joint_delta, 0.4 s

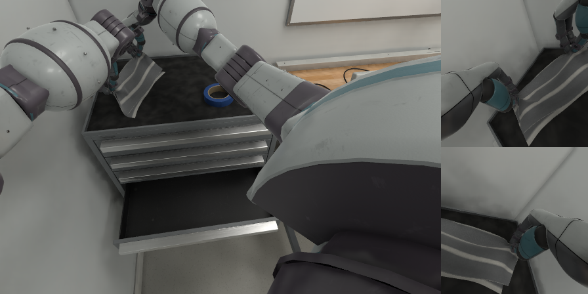R joints 70 39 -20 49 57 -68 -29, 899 -574 1048, 5 1 -100, 97 26 5, 0, tips 22 55 150, 29 70 154, 6 65 152. L joints 95 -18 -91 50 43 -78 87, 795 -369 1045, 7 -4 -100, -97 -22 -6, 0, tips 25 -57 150, 30 -74 156, 5 -62 152. Torso joints 544. Camera 107 -62 1518, 38 -52 -77, -80 -60 0

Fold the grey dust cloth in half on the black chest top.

R460574522613540437541500t504527486i500476489m501493496 L536491516565524429533500t502473486i499530487m501506497
